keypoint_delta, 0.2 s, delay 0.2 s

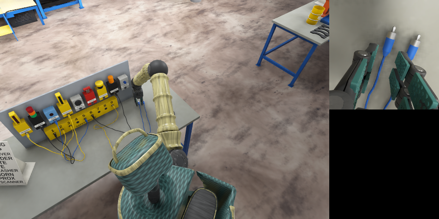R -207 1387 1250, 0 100 0, 97 0 26, 30. Base. Camera 1433, 1 76 65, 100 -1 0

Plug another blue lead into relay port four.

R502530504499499499499499498 B500500500
